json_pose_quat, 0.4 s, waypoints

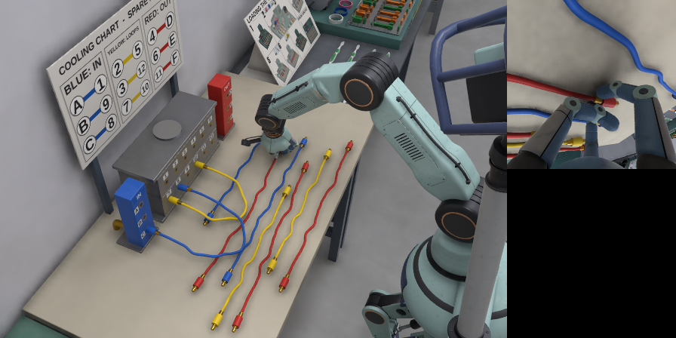R 519 -197 861, 2 -33 -94, 7 -94 33, 25, tips 0 28 102, 15 8 133, -14 8 133. Base. Camera 89 896 2014, 30 -63 -72, -91 -42 -1
{"arm": {"position": [0.519, -0.197, 0.861], "rotation": [0.166, 0.985, 0.035, 0.005], "gripper": 0.025, "thumb": [0.000, 0.028, 0.102], "index": [0.015, 0.008, 0.133], "middle": [-0.014, 0.008, 0.133]}, "base": [0.000, 0.000, 0.000]}

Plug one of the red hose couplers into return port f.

{"arm": {"position": [0.519, -0.197, 0.860], "gripper": 0.002, "index": [-0.004, -0.002, 0.122], "middle": [0.004, -0.002, 0.121]}}
